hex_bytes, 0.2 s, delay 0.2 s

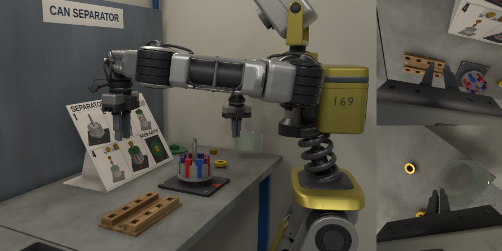R 197 335 1543, 0 100 0, 97 0 25, 5. L -189 231 1066, 0 100 0, 48 0 88, 24. Base. Camera 1248, 0 19 98, 100 0 0

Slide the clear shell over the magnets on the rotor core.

6B068C6EA800800800FF1800800800800800800C7E800800800
